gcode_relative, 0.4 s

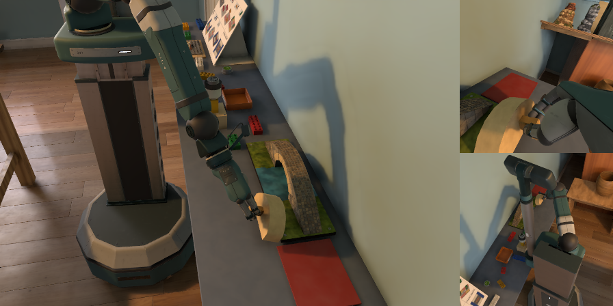R 627 441 887, -3 45 -89, 100 8 1, 11, tips 16 33 124, 20 59 125, 5 59 125. Base. Camera 1260 321 1565, -78 7 -62, 9 100 1

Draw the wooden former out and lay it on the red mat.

G91 G1 X0.0 Y0.0 Z0.0 A0.0 B0.0 C0.0 S0.0
M100 (thumb) -1.1 0.0 0.1
M100 (base) 110.0 0.0 0.0
